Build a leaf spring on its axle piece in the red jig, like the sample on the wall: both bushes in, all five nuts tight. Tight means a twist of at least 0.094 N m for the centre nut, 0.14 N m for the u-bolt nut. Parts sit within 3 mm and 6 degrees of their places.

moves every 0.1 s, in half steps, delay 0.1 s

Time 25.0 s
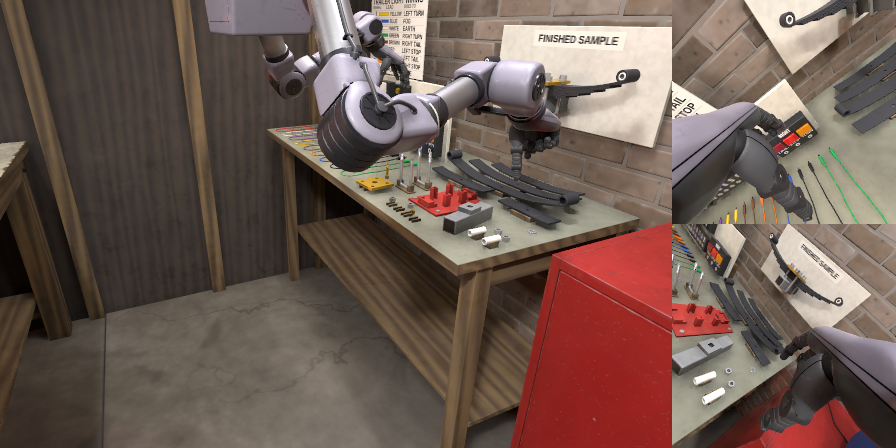C525 R598570476516598513557480580052t515500625i525592626m505543574r489540566l473538559e510538405 L548556652500600500409500459096t515512623i526395624m505394625r484394622l460398603e463545607

R514498545490460505500t500511500i500494500 L478510453
R516498546490458505500t500505500i500494500 L474510451
R517500544489458507500t500506500i499491500 L478510453
R513504546489460507500t500507500i499490500 L479510454
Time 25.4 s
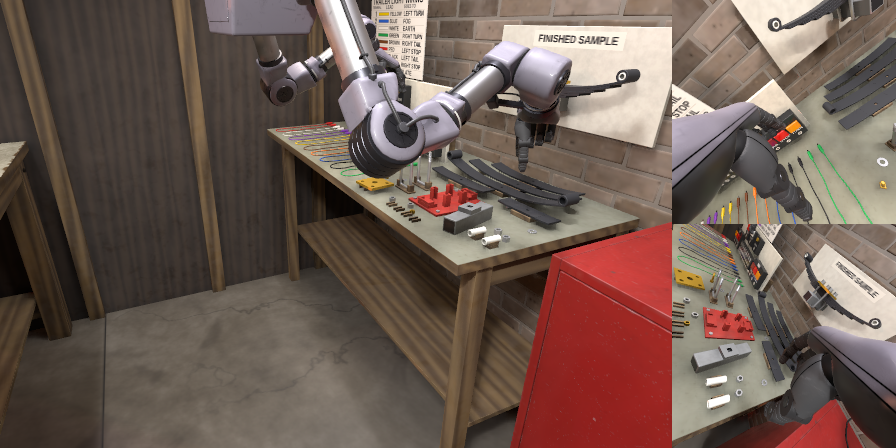C525 R601570486508599509528490595036t515512624i524582626m505543574r489540566l473538559e525547426 L543558641500600501409500459096t515512623i526395624m505394625r484394622l460398603e457550599

R513514546489462507500t500509500i499489500 L479508454
R513524543490462505500t500508500i500495500 L476510452
R510546540491466506500t500508500i500495500 L476510452
R506572532492474505500t500502500i500495500 L477510455
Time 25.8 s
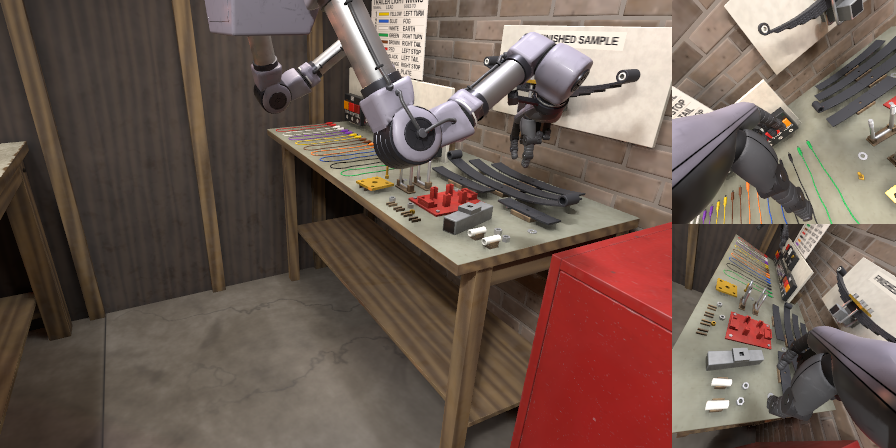C525 R604574495502600503500497600022t515521624i523572626m505543574r489540566l473538559e533549446 L538560631500600500409500459096t515512623i526395624m505394625r484394622l460398603e453554590

R503604518494484501500t500503500 L480508461
R498628506t500505499i500495499 L484508466
R499636502t501515496i499487496m500500498r500500498l500500498 L487506473
R501632498t500501500i500499500m500500501r500500501l500500501 L489504479
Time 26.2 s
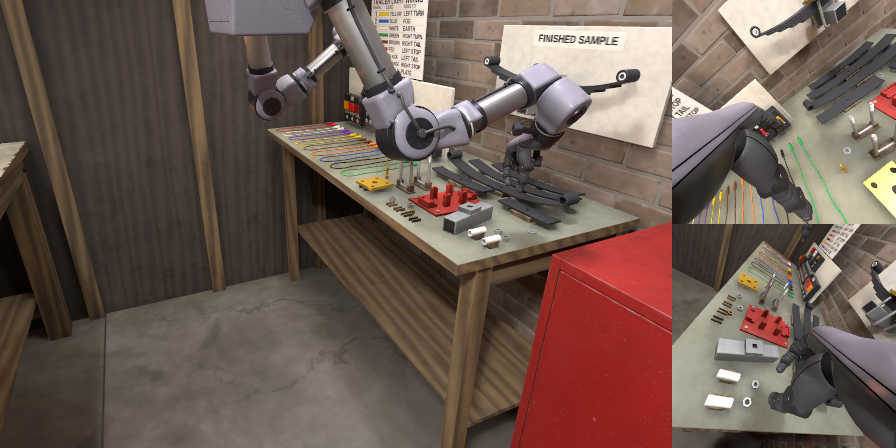C525 R604597498499600500490500600013t515526624i522566625m505543574r489540566l473538559e532551456 L534562623500600500409500459096t515512623i526395624m505394625r484394622l460398603e451557582

R504602498t500502500i500498500m500500501r500500501l500500501 L492502486
R503568499t499493502i501507502r500500501l500500501 L495502485
R503534499t499497501 L497502489
R501514498i500503501 L499500494
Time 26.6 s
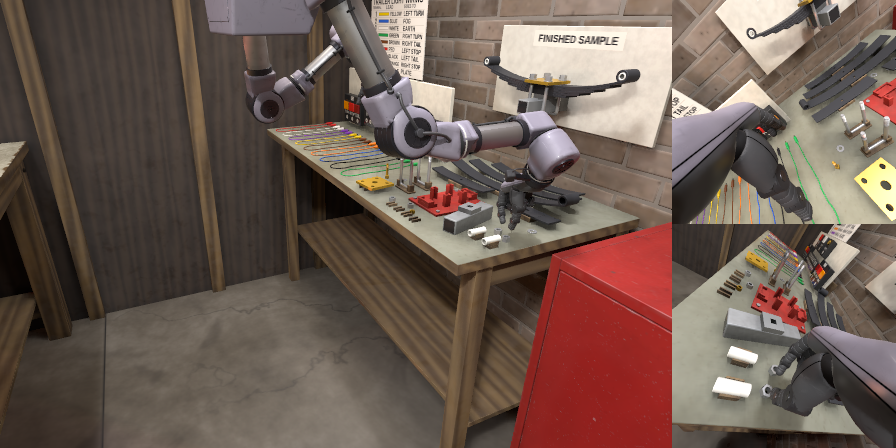C525 R604615499500600500491500600011t515528624i522564625m505543574r489540566l473538560e533550459 L533562620500600500409500459096t515512623i526395624m505394625r484394622l460398603e451558578

R501504498 L499500497
L499500497
R501502498 L499500497
hold
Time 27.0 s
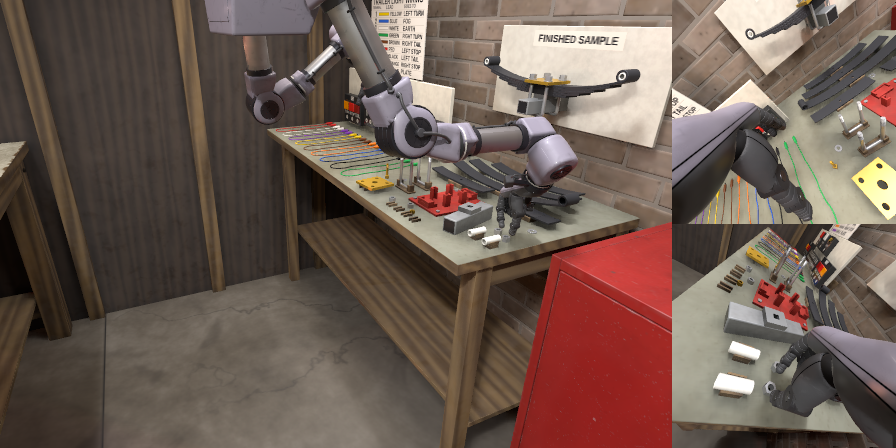C525 R604617498500600500491500600013t515527625i522566626m505543574r489540566l473538560e533550459 L532562619500600500409500459096t515512623i526395624m505394625r484394622l460398603e451558577

hold
hold
R500518496
R502534494499498502500
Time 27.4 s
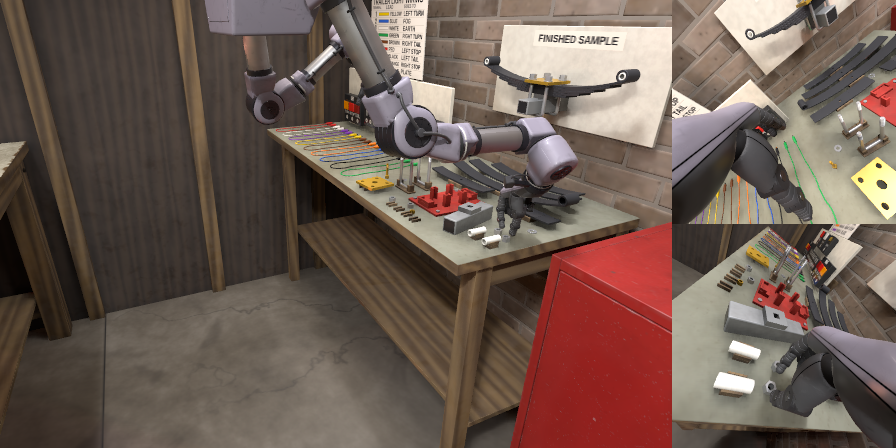C525 R604618498500600500491500600013t515527625i522566626m505543574r489540566l473538560e534550459 L532562619500600500409500459096t515512623i526395624m505394625r484394622l460398603e451558577

R502528494
hold
L500500500
hold
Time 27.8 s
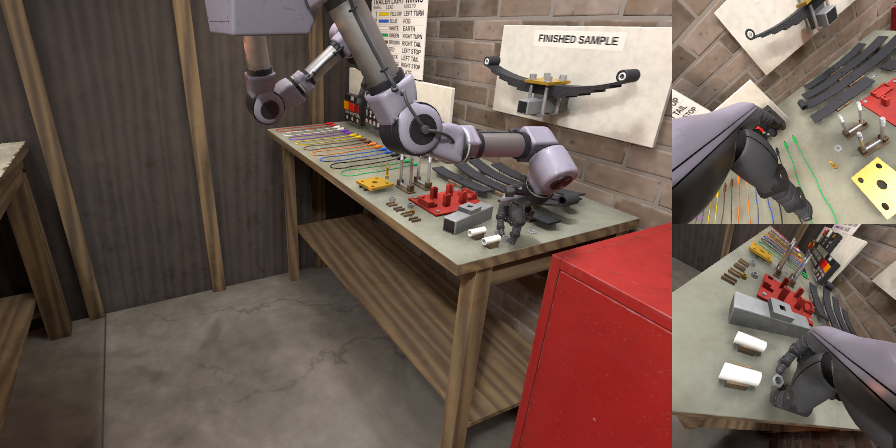C525 R605622497500600499490501600013t515527625i522566626m505543574r489540566l473538560e535549460 L532562619500600500409500459096t515512623i526395624m505394625r484394622l460398603e451558577

hold
R500502500
R500504500
R500506500
R500506500
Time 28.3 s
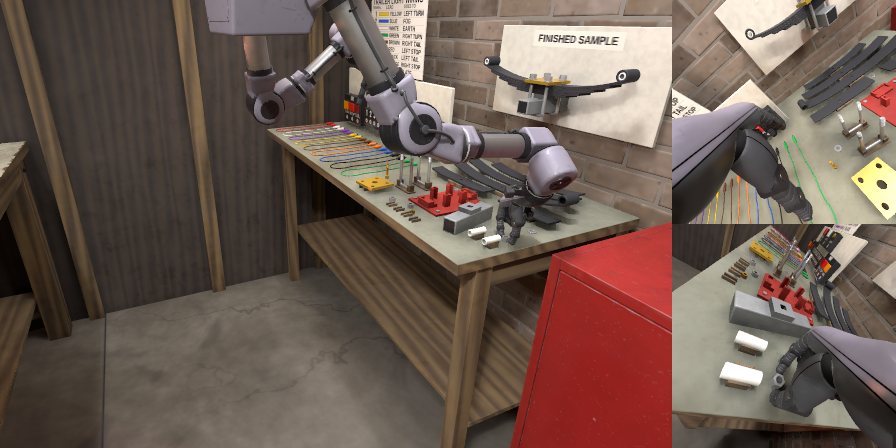C525 R605622497500600499490501600013t515527625i522566626m505543574r489540566l473538560e536549460 L532562619500600500409500459096t515512623i526395624m505394625r484394622l460398603e451558577

hold
R500500500
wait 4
Ri500501500
Rt500505500i499496500
Rt500506500i499495500
Rt500506500
Rt500505500i499494500
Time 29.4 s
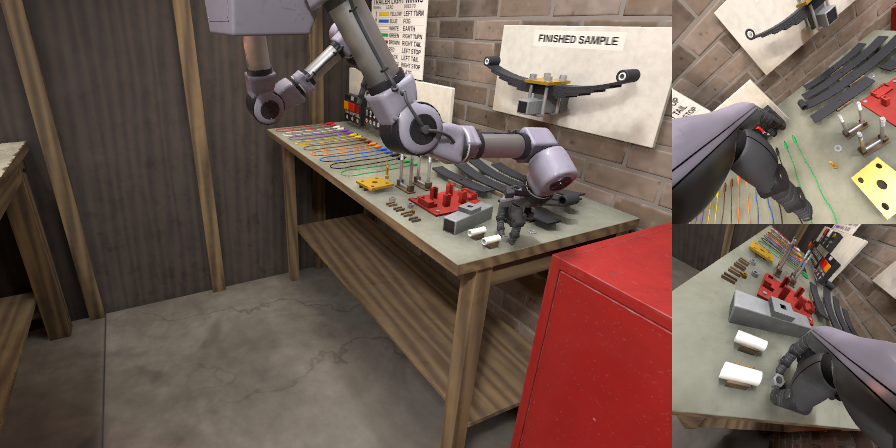C525 R605622497500600499490501600007t515531625i522562626m505543574r489540566l473538560e536549460 L532562619500600500409500459096t515512623i526395624m505394625r484394622l460398603e451558577

Rt500505500i499494500
Rt501503499i500496499
Rt501508497i499492496m500500498r500500498l500500498
Rt502514495i499487494m500500497r500500497
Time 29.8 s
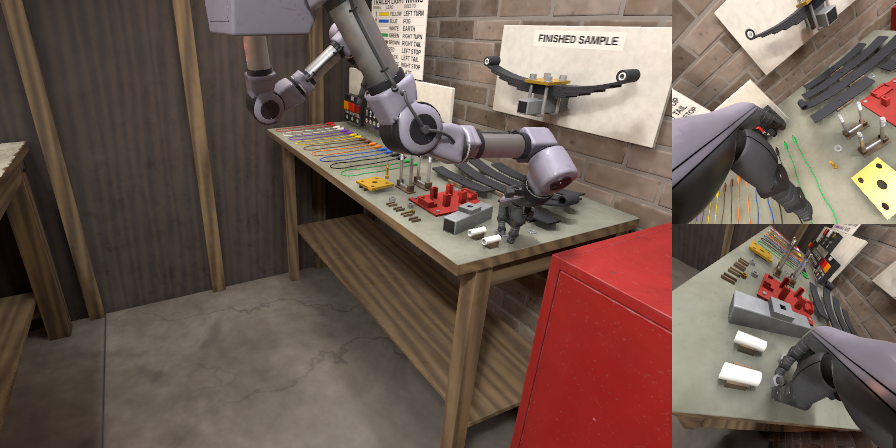C525 R605622497500600500490500600004t514533625i522561627m505543574r489540566l473538560e536549460 L532562619500600500409500459096t515512623i526395624m505394625r484394622l460398603e451558577

Rt502515495i499486494m500500497l500500497
Rm500500497r500500497
Rm500500497r500500497l500500498
Rm500500497l500500498
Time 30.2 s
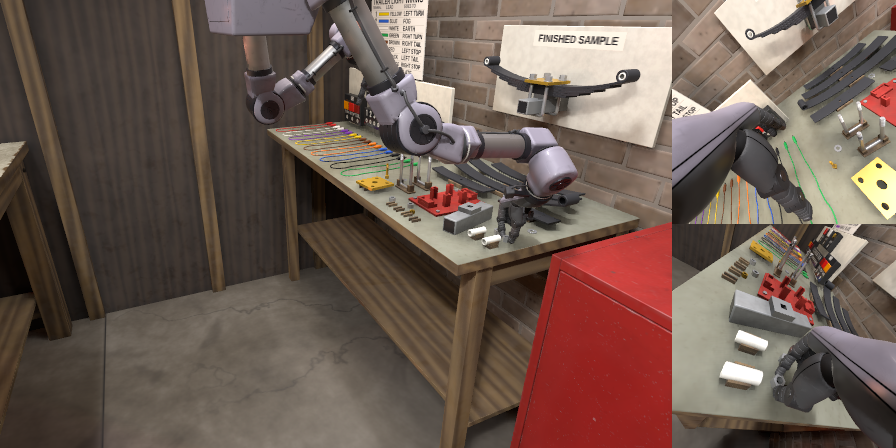C525 R605622497500600499490501600003t513534624i522559625m505543571r489540563l473538557e536549460 L532562619500600500409500459096t515512623i526395624m505394625r484394622l460398603e451558577

Rt504514496m500500497r500500497l500500498
R498484499
R494454498m500500497r500501497l500501498
R467446489500498500500
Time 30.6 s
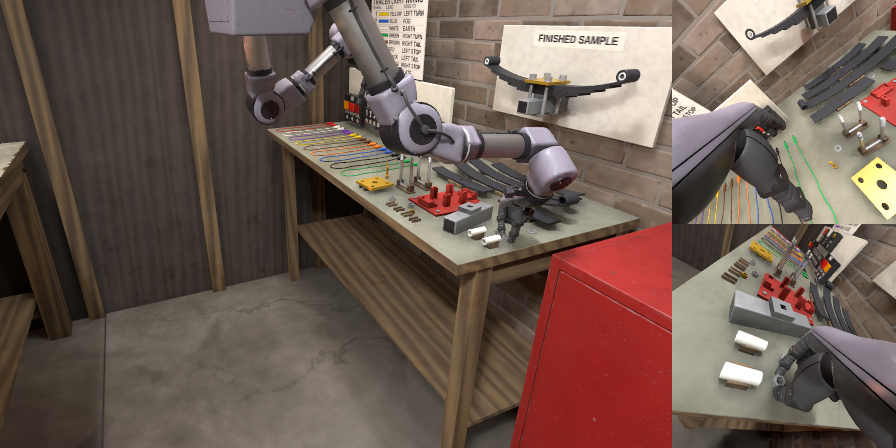C525 R604620497500600499490501600003t513534624i522560625m505543567r489540559l473538554e534550459 L532562619500600500409500459096t515512623i526395624m505394625r484394622l460398603e451558577

R419464470500494500500m500500497r500501498l500501498
R385490458502490501500
R378510454502490501500
R410526467501492503500m500501499r500501499l500501499
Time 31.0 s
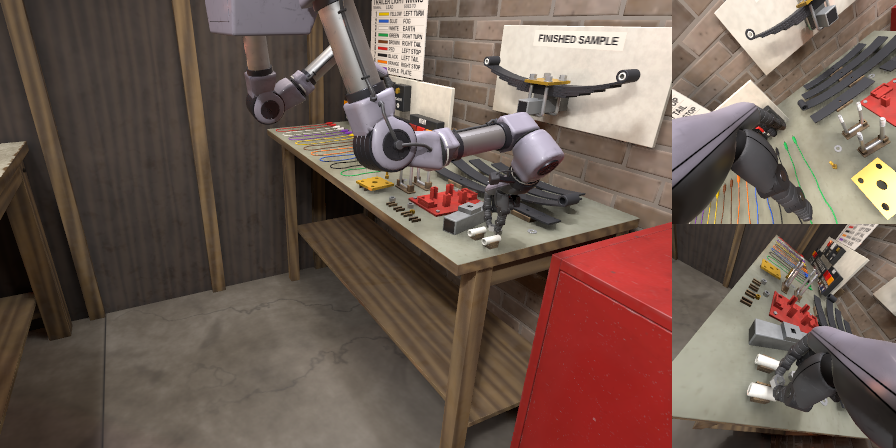C525 R587614491501600500485500599003t513534624i522560625m505543564r488541557l473539552e515556445 L532562619500600500409500459096t515512623i526395624m505394625r484394622l460398603e451558578

R454542483
R489538498
R499522502
hold
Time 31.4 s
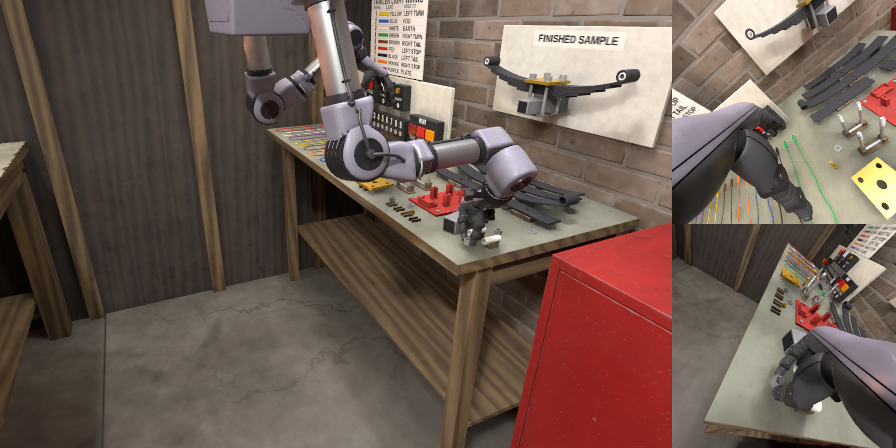C525 R579620488500600500483500599003t513534624i522560625m505544563r488542556l472540551e510557444 L532562619500600500409500459096t515512623i526395624m505394625r484394622l460398603e451558577

hold
hold
R501502498t505514495m500501499r500501500l500501499
R501506498
R501508498
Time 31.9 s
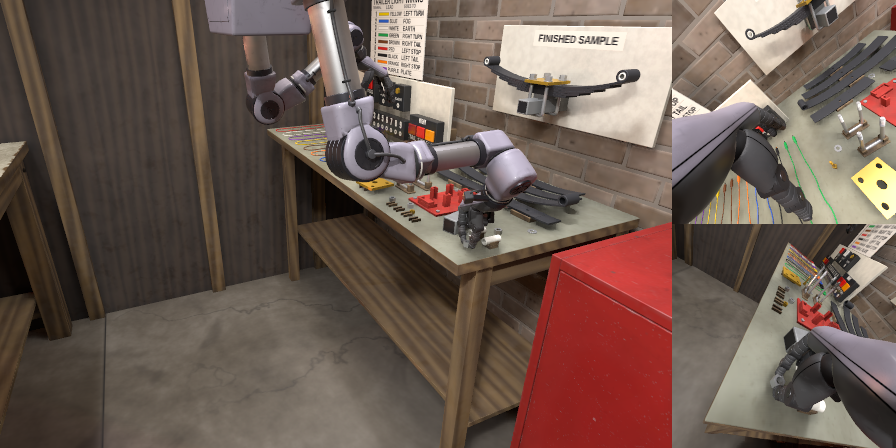C525 R579621488499600500483500599004t514534624i522560625m505545562r488543556l472540551e511557445 L532562619500600500409500459096t515512623i526395624m505394625r484394622l460398603e451558577

R498508499
R498506499
hold
R500500500
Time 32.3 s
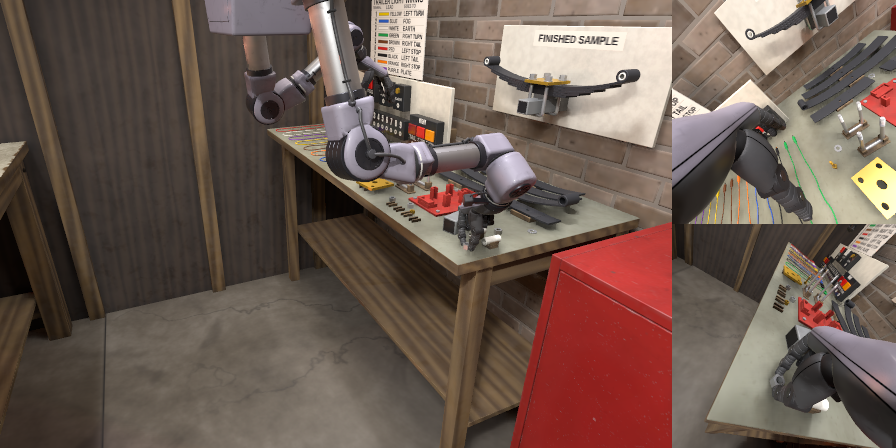C525 R578622488499600500483500599004t515534624i522560625m505545562r488543556l472541550e511557445 L532562619500600500409500459096t515512623i526395624m505394625r484394622l460398603e451558577

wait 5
Rt503512497i499488496
Rt501505499i499495499
Rt500499500i500501500
hold
hold
Rt500499500i500501500
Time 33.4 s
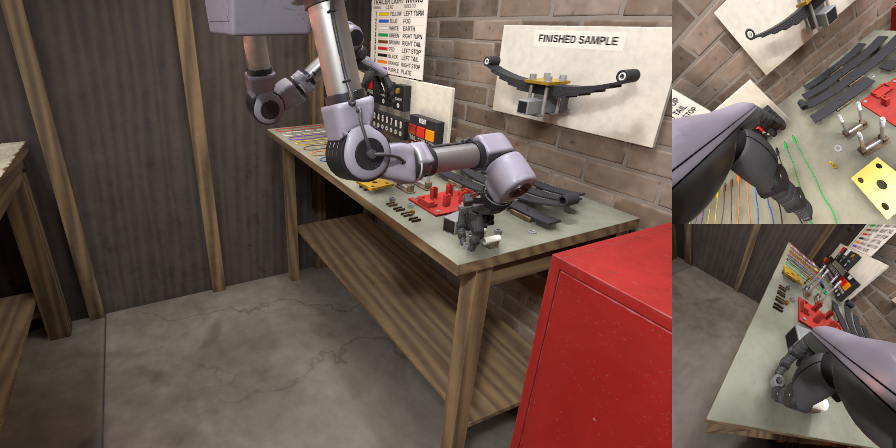C525 R578622488499600500483500599006t514532624i522561625m505545562r488543556l472541550e511557445 L532562619500600500409500459096t515512623i526395624m505394625r484394622l460398603e451558577

Rt500498500i500502500
Rt500496500i500504500
Rt501496500
hold
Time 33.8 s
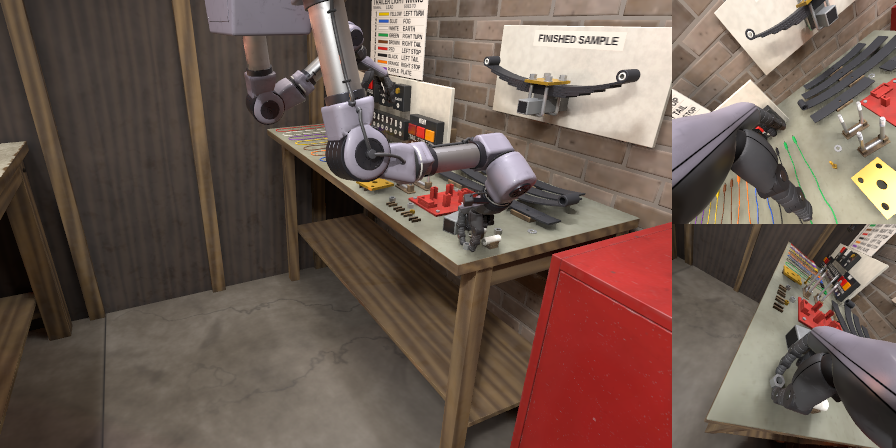C525 R578622488499600500483500599010t514530624i522564625m505545562r488543556l472541550e511557445 L532562619500600500409500459096t515512623i526395624m505394625r484394622l460398603e451558577

hold
hold
R503474499t500501500
R508450503500504500500
R532446520500526500500t499500500m500499504r500498504l500498503
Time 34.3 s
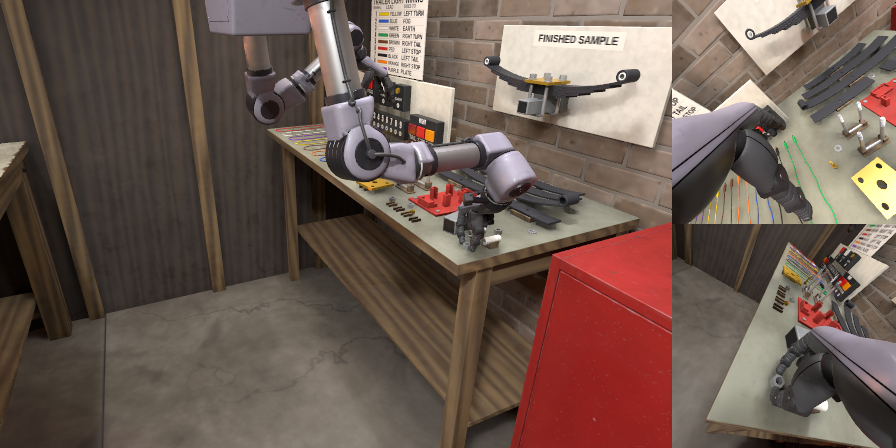C525 R579619488500600500483500599012t515528624i522565625m505545562r488543556l472541550e510556443 L532562619500600500409500459096t515512623i526395624m505394625r484394622l460398603e451558577

R558458543500552500500t500499500m500498507r500497506l501497505
R574476559501566498500m500499508r500497507l501498506
R580490564499574497500t500499500m500499507r500499505l500499505
R578502561499574497500m500500505r500500504l500500504
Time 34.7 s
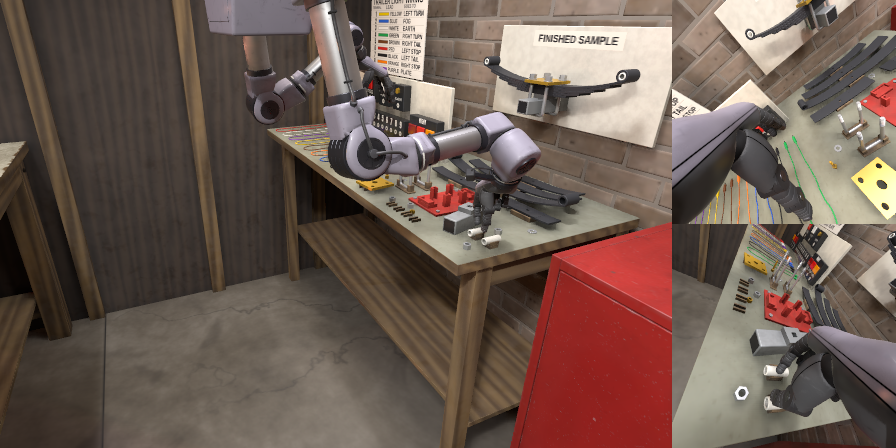C525 R591612496500600500519500598012t515528624i522565625m505544570r489540562l473538556e512557453 L532562619500600500409500459096t515512623i526395624m505394625r484394622l460398603e451558577

R574508559499570497500
R551520539499548497500m500500502r500500502
R523528519499522497500l500500501
R506526506499508497500
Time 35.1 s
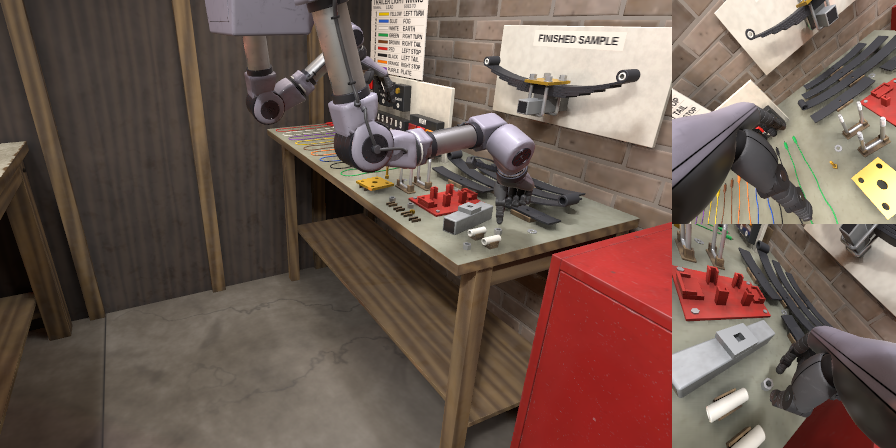C525 R603614506500600500557500582012t515527624i522565625m505543574r489540566l473538559e515557465 L532562620500600500409500459096t515512623i526395624m505394625r484394622l460398603e451558577

hold
hold
R498502499500500500500
hold
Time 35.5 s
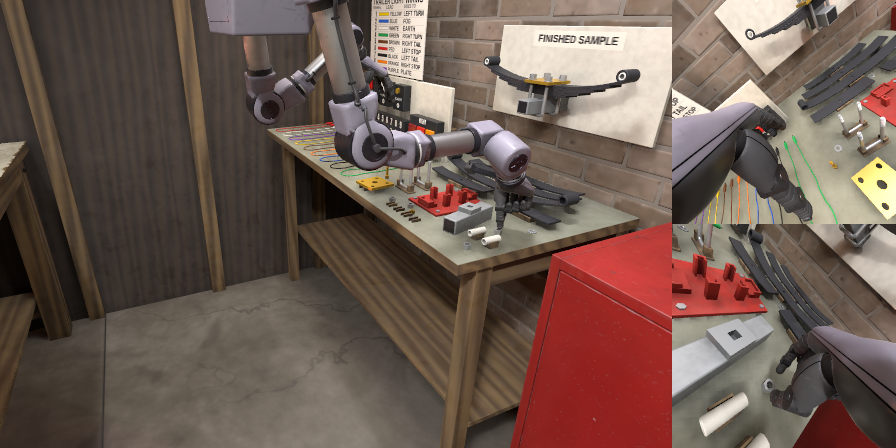C525 R604617507501600500558500581012t515527624i522565625m505543574r489540566l473538560e514557465 L532562619500600500409500459096t515512623i526395624m505394625r484394622l460398603e451558577

R498500499
hold
hold
hold
R497516501500496500500
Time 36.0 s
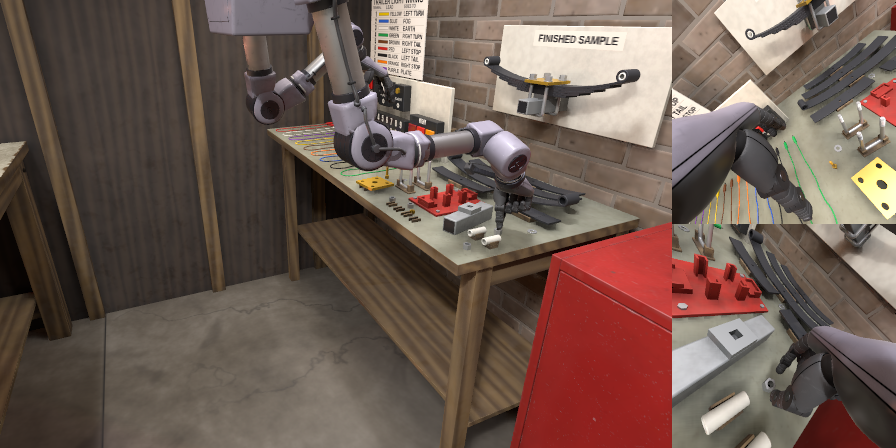C525 R603617506500600500558500581012t515527624i522565625m505543574r489540566l473538560e514557465 L532562619500600500409500459096t515512623i526395624m505394625r484394622l460398603e451558577

R494530501500492500500
R494526501
R499510502
hold
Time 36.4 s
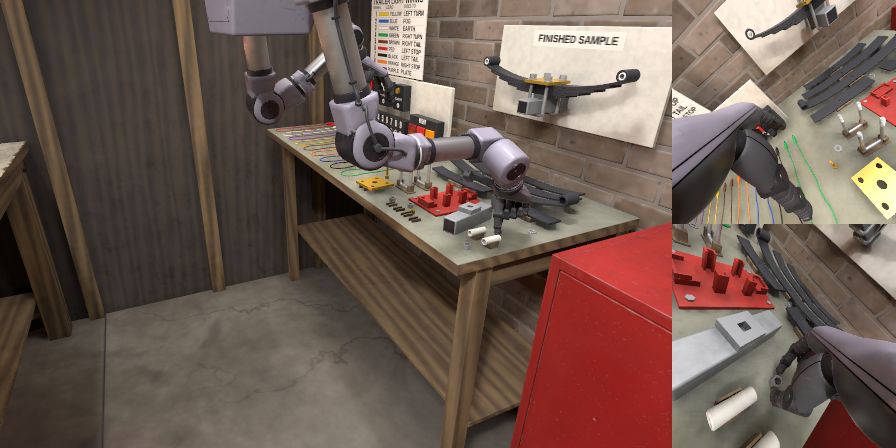C525 R603621507500600500555500583012t515527624i522565625m505543574r489540566l473538560e515557465 L532562619500600500409500459096t515512623i526395624m505394625r484394622l460398603e451558577

R500500500
hold
R498504499
R500506500
R500508500
